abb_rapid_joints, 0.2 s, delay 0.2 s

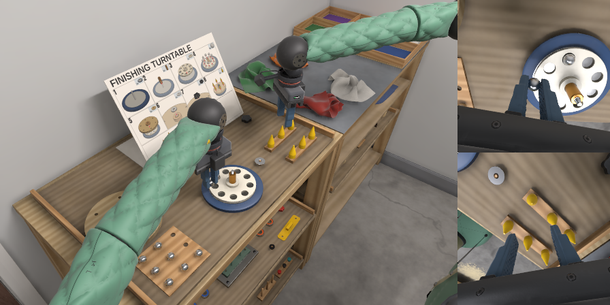R joints 101 37 -101 108 97 -84 0, 740 -90 134, 0 0 -100, 93 -36 0, 48. L joints 75 51 -74 115 -97 98 -114, 700 215 85, -1 0 -100, 5 -100 0, 17. Torso joints 629. Camera 162 564 761, 59 -45 -67, -61 -79 0
T_ROB_R: MoveAbsJ [101.0,37.3,-100.6,107.5,96.5,-83.6,0.0], vmax, fine, tool0;
T_ROB_R: g_MoveTo 48.1;
T_ROB_L: MoveAbsJ [75.3,50.5,-74.0,115.2,-96.8,98.1,-114.1], vmax, fine, tool0;
T_ROB_L: g_MoveTo 16.5;
Set_torso [629.5];

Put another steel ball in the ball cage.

T_ROB_R: MoveAbsJ [101.1,37.3,-100.5,107.6,96.5,-83.6,0.1], vmax, fine, tool0;
T_ROB_L: MoveAbsJ [74.5,47.6,-74.8,113.1,-98.6,97.2,-113.5], vmax, fine, tool0;
T_ROB_L: g_MoveTo 0.0;
